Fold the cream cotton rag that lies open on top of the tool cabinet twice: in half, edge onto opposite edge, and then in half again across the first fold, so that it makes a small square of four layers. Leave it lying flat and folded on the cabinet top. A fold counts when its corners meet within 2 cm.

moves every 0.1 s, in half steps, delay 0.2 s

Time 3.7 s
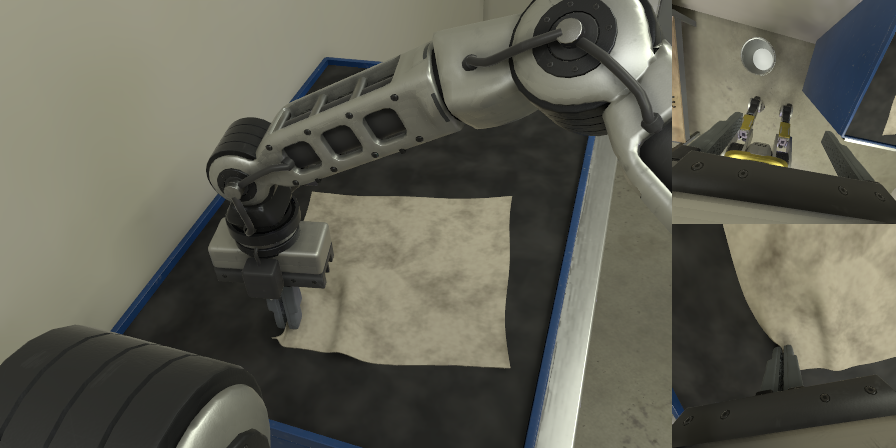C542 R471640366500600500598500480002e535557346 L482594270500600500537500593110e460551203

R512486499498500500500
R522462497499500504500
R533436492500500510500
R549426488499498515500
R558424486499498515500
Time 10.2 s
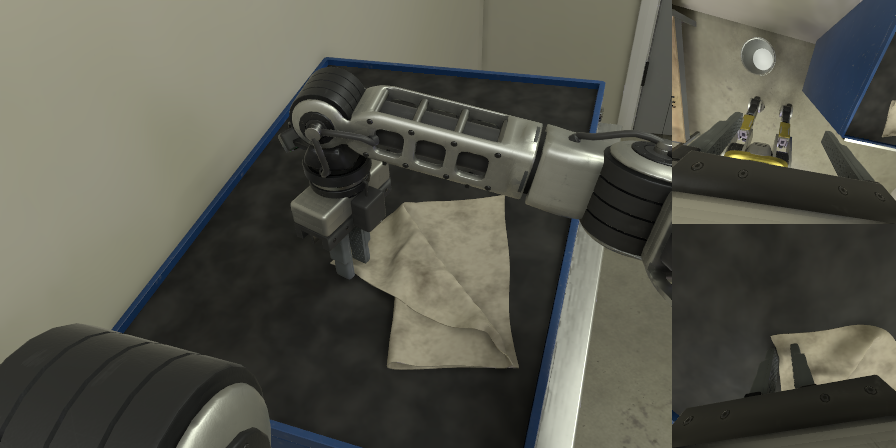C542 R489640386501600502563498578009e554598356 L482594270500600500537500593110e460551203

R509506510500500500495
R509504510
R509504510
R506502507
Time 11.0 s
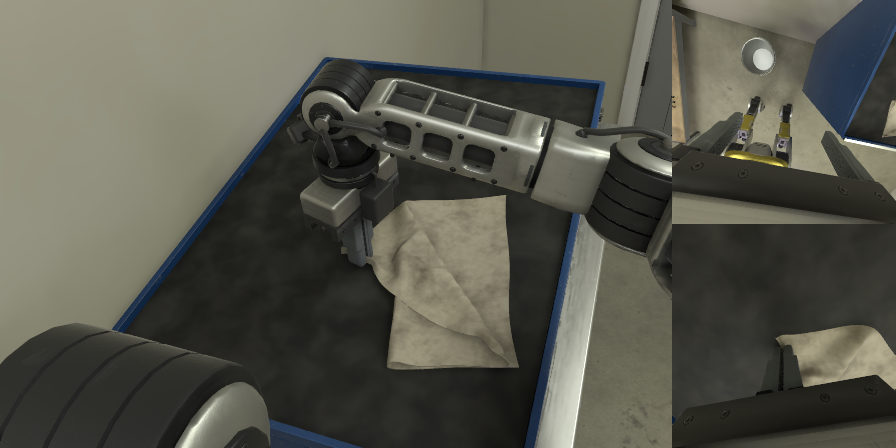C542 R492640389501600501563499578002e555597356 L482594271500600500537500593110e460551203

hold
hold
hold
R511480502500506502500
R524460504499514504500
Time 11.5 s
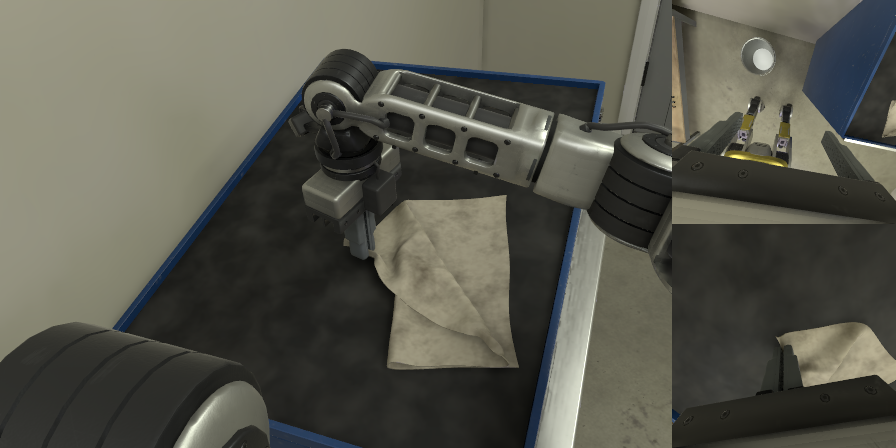C542 R492638389501600501563499578002e555596357 L482594271500600500537500593110e460551203

R539446507498528511500
R547442507500542516500
R556442511498548519500
R562448516497548519500
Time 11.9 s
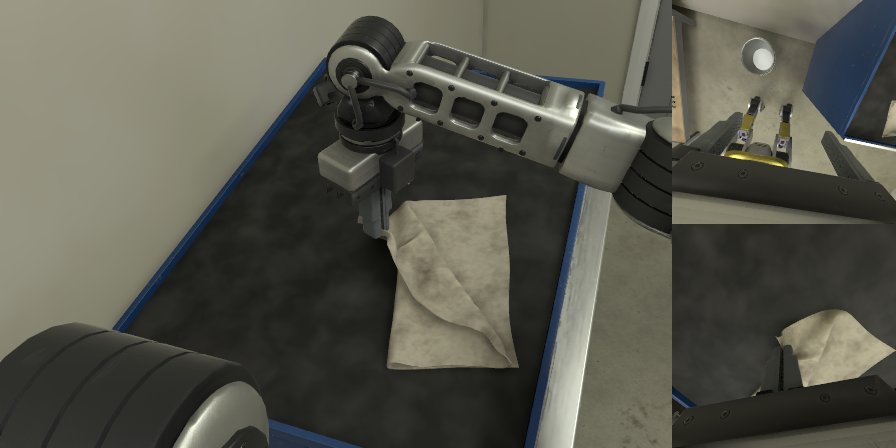C542 R500627390493600502577504564002e565593358 L482594271500600500537500593110e460551203

R567462521495548520500
R572478524494548518500
R573502528492548518500
R569524530491548521500
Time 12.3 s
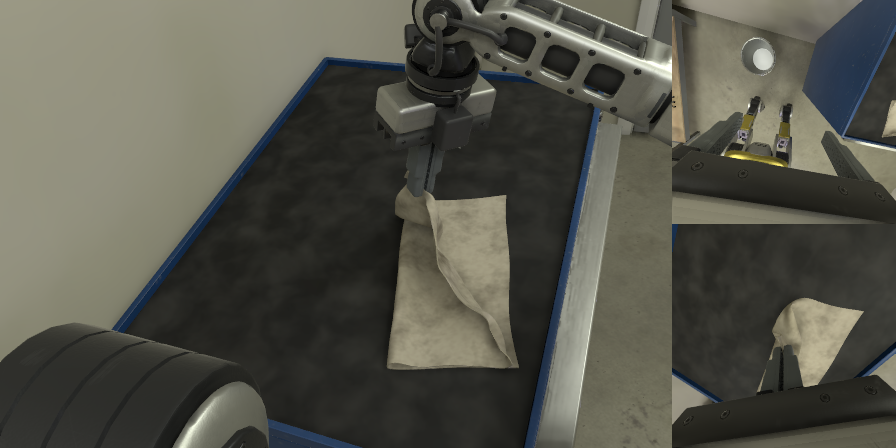C542 R514619394480598503593518533002e583586356 L482594270500600500537500593110e460551203

R561542530489546521500
R555552530488544519500
R546556528489536515500
R539554525492524510500
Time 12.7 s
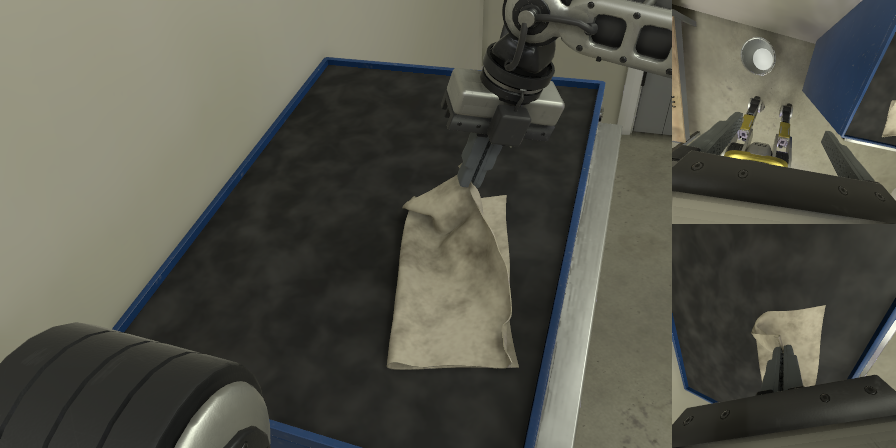C542 R528628402466594505594534494002e598576350 L482594270500600500537500593110e460551203

R525544519497510505500
R515532509
R505516503500500500500
R502504501
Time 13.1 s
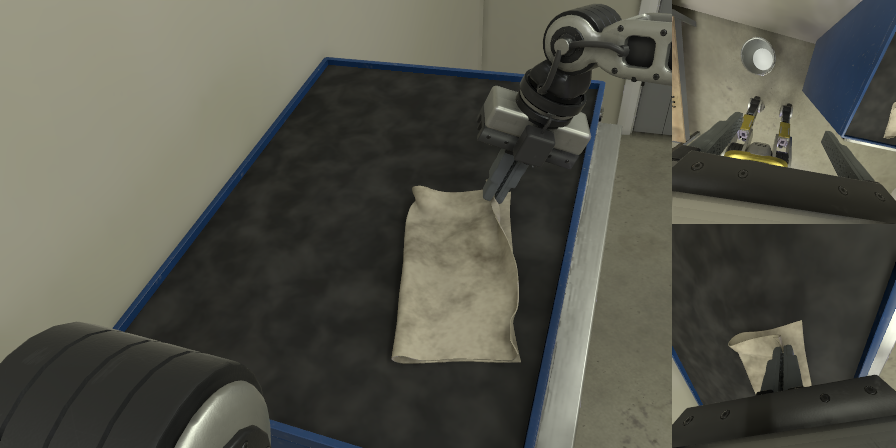C542 R533637405463593505592537486002e600575348 L482594271500600500537500593110e460551203

hold
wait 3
R500498500500500500512
R500496500500500500524
R500494500
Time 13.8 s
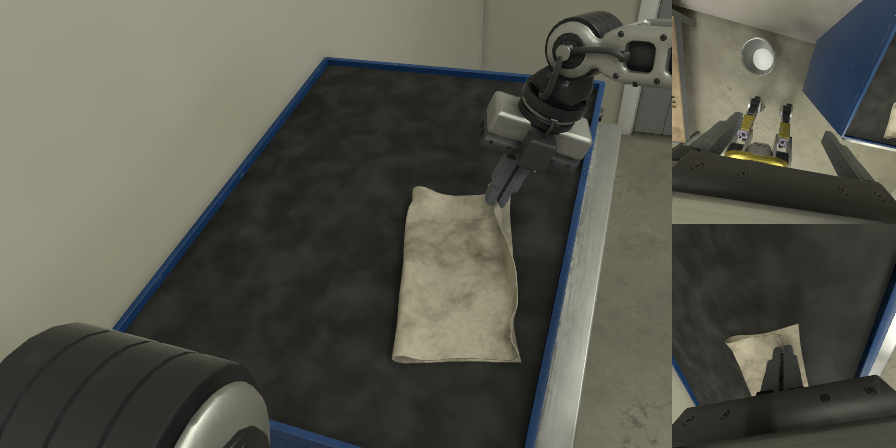C542 R533637405463593505592537486008e600575349 L482594270500600500537500593110e460551203

R498492500500502500500
R498480500495512497500
R497470503488524495500
R497474503484540492500
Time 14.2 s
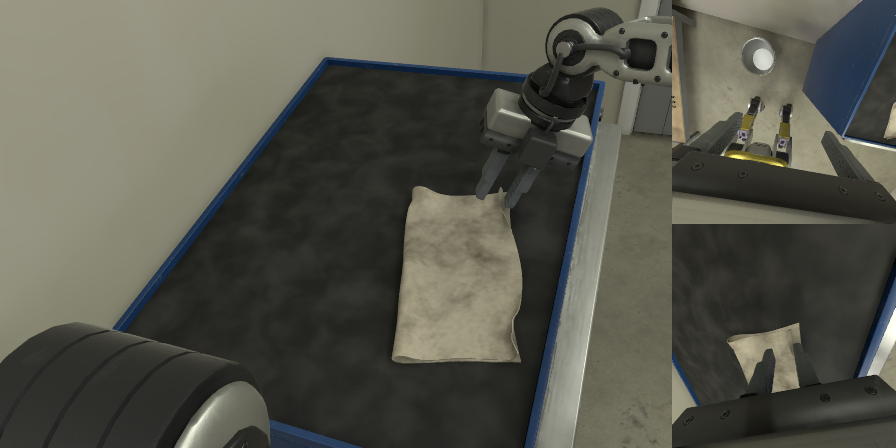C542 R533634405464593505592536483026e600574349 L482594271500600500537500593110e460551203

R497482503481552490503
R497488505479556491500
R495490505481556488500
R493490506483558488500
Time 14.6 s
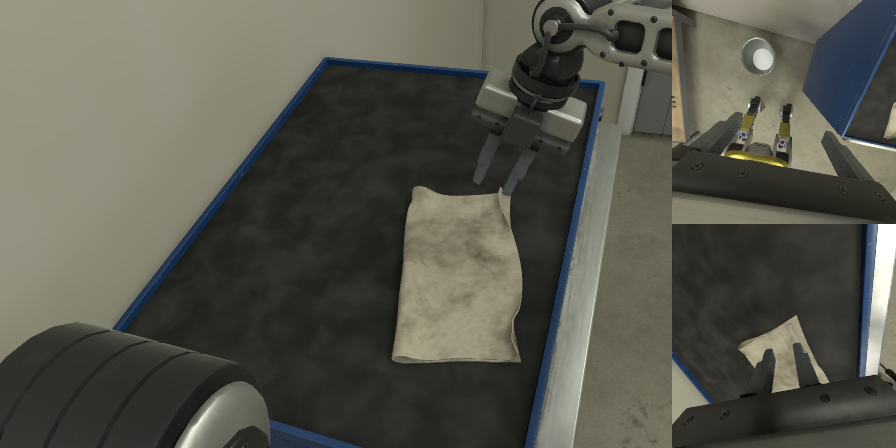C542 R532630406472596504581526448029e596577351 L482594270500600500537500593110e460551203

R493490506485558487500
R491494506485558487500
R489496507486558487500
R490498509488560486500
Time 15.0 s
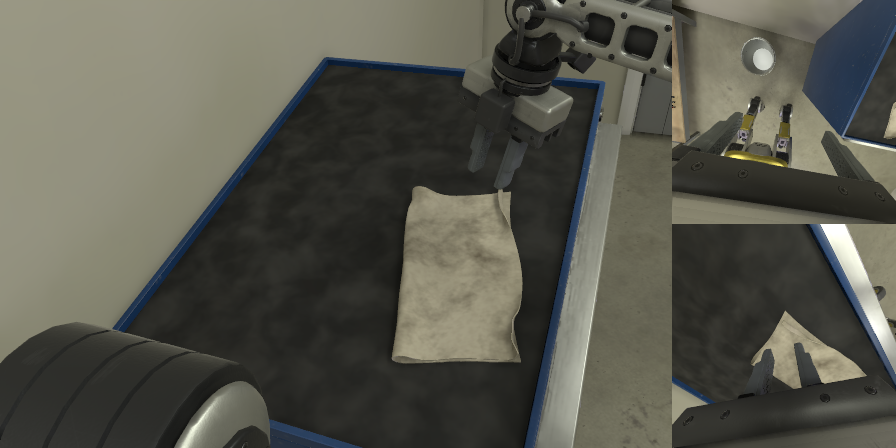C542 R531628407481598502558512419029e589583354 L482594270500600500537500593110e460551203

R492500508490560486500
R492504508492558485500e457516510
R492506508495556487500
R492510510495550489500
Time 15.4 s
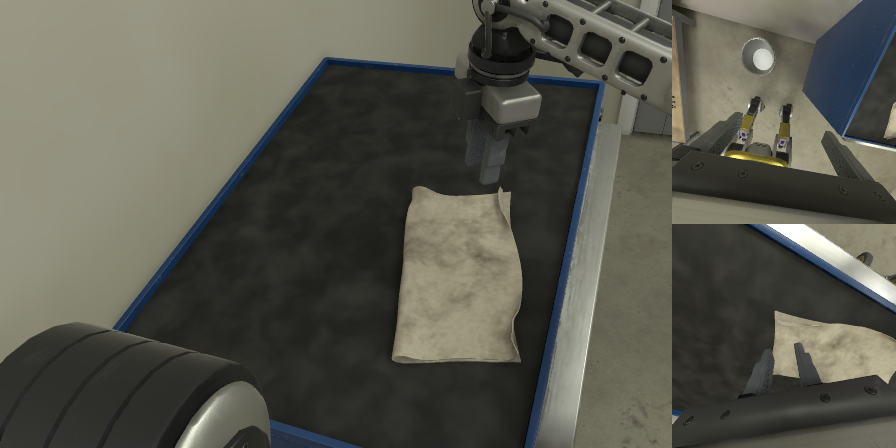C542 R529628409493600499513500401029e579589357 L482594270500600500537500593110e460551203

R492516510496540491500
R492518508499522494500
R494518508
R497512505
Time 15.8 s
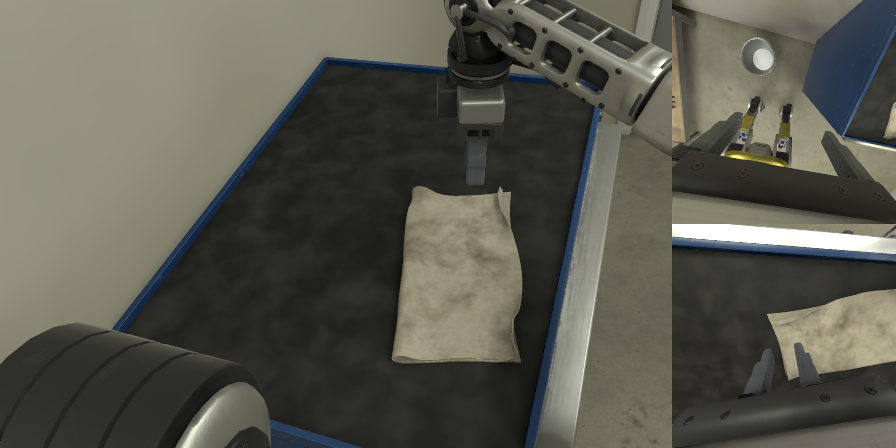C542 R527630411499600497484497401029e572591357 L482594271500600500537500593110e460551203

R499504502500500500500
R500500500
hold
R500504500500498500503
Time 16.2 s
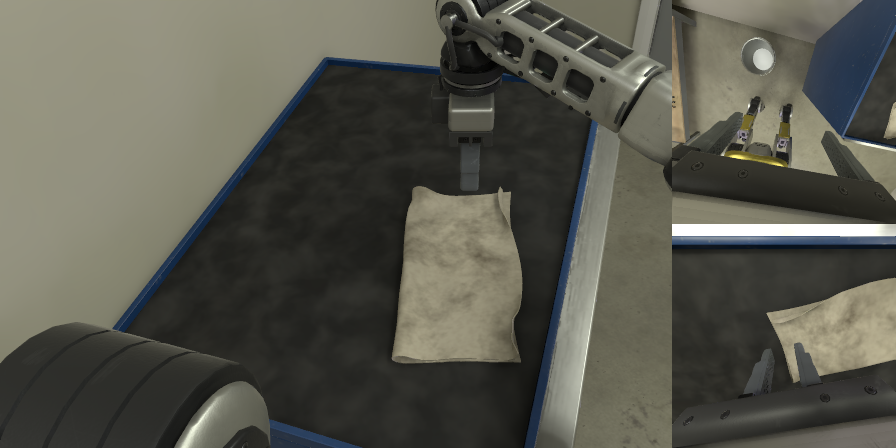C542 R527632411499600497483497401029e571591357 L482594270500600500537500593110e460551203

R497524495
R493544489500496500500
R496542491
R497528495
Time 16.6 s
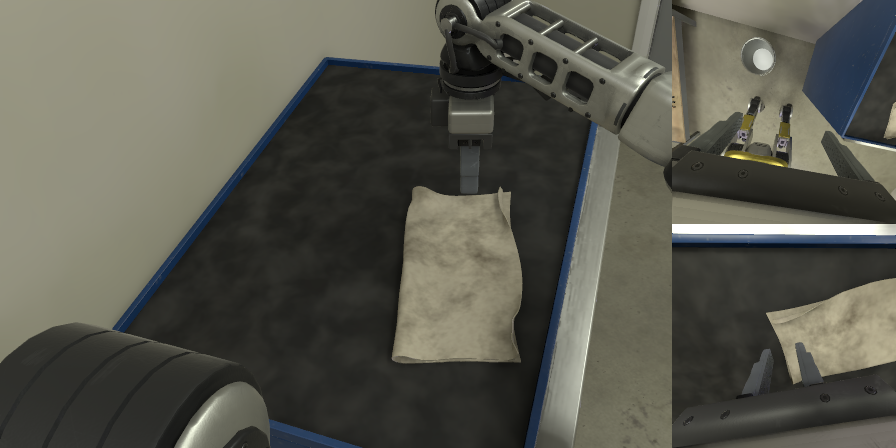C542 R526637410499600497485497401032e573592357 L482594270500600500537500593110e460551203

R500514498
R500506500500500500492
R499506496
R499506494500500500491
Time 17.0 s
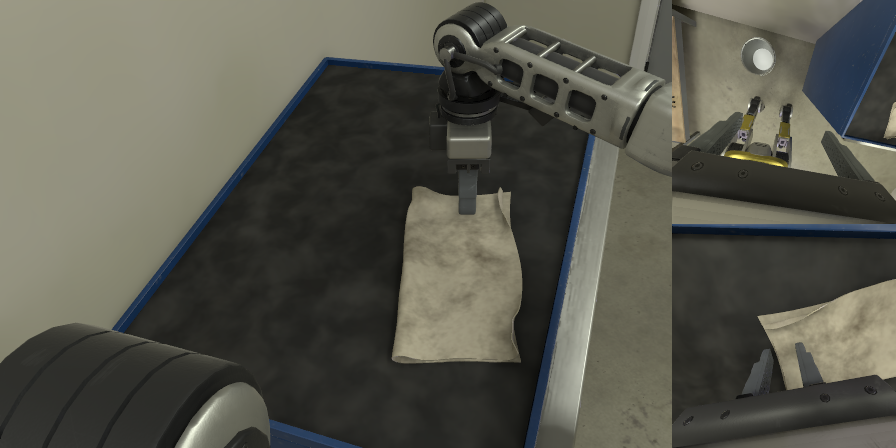C542 R526640410499600497485497401024e573593357 L482594270500600500537500593110e460551203

R498506492
R498506492500500498494
R500506490
R500506490500500500495
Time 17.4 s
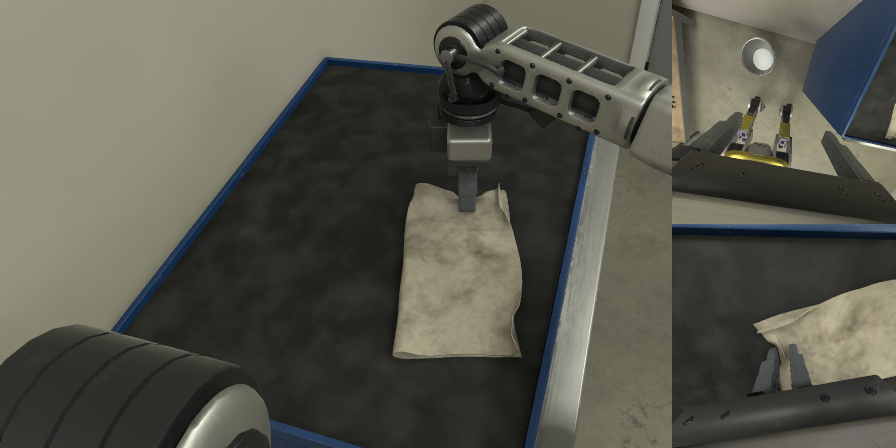C542 R525640408499600498485498401009e575593357 L482594270500600500537500593110e460551203

R500506490
R498504490
R499502494
R499498496
